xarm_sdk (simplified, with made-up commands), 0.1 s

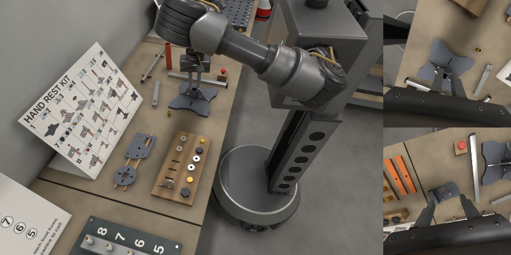R 389 -301 189, 0 1 -100, 19 98 1, 60. L 402 3 130, 1 0 -100, 100 6 1, 19. Base. Camera 351 769 771, 5 -64 -77, -100 -9 1
right.set_servo_cartesian([388.5, -300.9, 189.5, 179.6, 0.2, 168.9])
right.set_gripper_position(465)
left.set_servo_cartesian([402.0, 3.3, 129.5, 179.6, 0.3, 93.4])
left.set_gripper_position(144)
base.move(0.0, 0.0, 0.0)

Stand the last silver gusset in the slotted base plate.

right.set_servo_cartesian([388.8, -300.2, 189.5, 179.7, 0.2, 168.9])
left.set_servo_cartesian([406.1, 47.9, 127.8, 180.1, 0.0, 102.4])
